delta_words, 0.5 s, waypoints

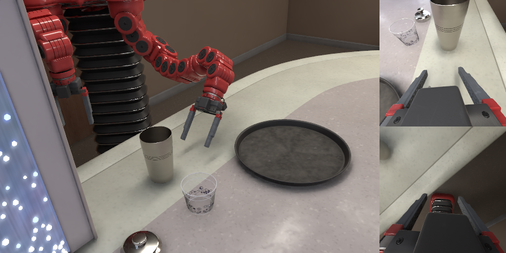R -392 478 888, 0 100 0, -100 0 -2, 80. L -24 569 880, -41 69 -60, -83 0 56, 80. Camera 626, -4 51 86, 100 7 0

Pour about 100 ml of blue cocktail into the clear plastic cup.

R right 0 L left 36 down 19 near 17 tipnear 5 cw 5 tipleft 4
